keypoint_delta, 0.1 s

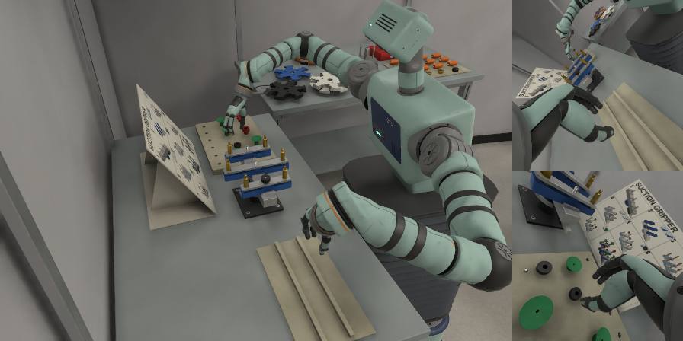R -88 677 1187, 0 100 0, -68 0 -74, 36, tips 12 15 105, 18 64 105, 4 63 105. L 110 611 585, 0 100 0, 31 0 -95, 36, tips 13 -15 104, 18 -64 105, 3 -63 105. Base. Camera 750, -2 58 81, 100 3 0

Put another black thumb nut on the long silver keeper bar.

R501518500496500496502500503t500500500i500500500m500500500 L500500500502500496499500504t500500500
